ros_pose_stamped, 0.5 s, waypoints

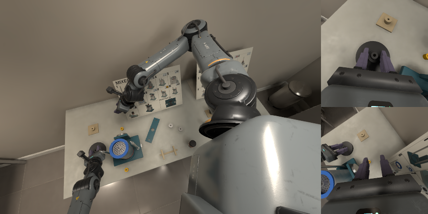R 471 -299 224, 58 8 -81, 13 -99 0, 34. L 589 -67 35, 54 -45 -71, -64 -77 0, 35. Camera 174 -61 849, 10 -43 -90, -97 -22 0
right_pose: {position: {x: 0.4707, y: -0.2993, z: 0.2241}, orientation: {x: -0.949, y: -0.063, z: -0.309, w: 0.021}}
right_gripper: {position: 0.0337}
left_pose: {position: {x: 0.5894, y: -0.0672, z: 0.0349}, orientation: {x: 0.868, y: -0.316, z: 0.360, w: 0.130}}
left_gripper: {position: 0.0354}

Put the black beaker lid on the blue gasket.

right_pose: {position: {x: 0.4705, y: -0.2992, z: 0.2240}, orientation: {x: -0.949, y: -0.063, z: -0.309, w: 0.021}}
left_pose: {position: {x: 0.5894, y: -0.0672, z: 0.0658}, orientation: {x: 0.868, y: -0.316, z: 0.360, w: 0.130}}
left_gripper: {position: 0.0003}
